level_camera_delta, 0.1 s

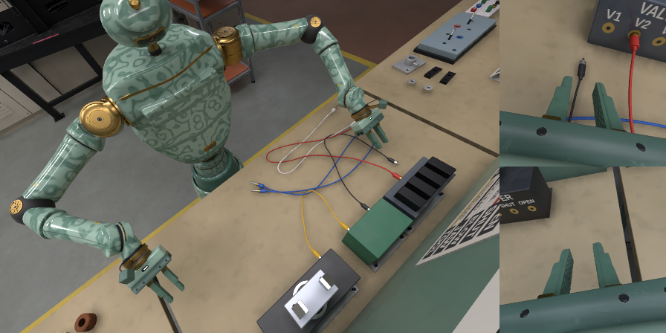R -316 644 48, 55 64 -53, -70 0 -72, 28. L 384 732 542, 51 61 -61, -77 1 -64, 28. Base. Camera 1596, -14 82 55, 99 17 0

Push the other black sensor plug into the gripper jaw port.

R500500500 L505505494 B500500500
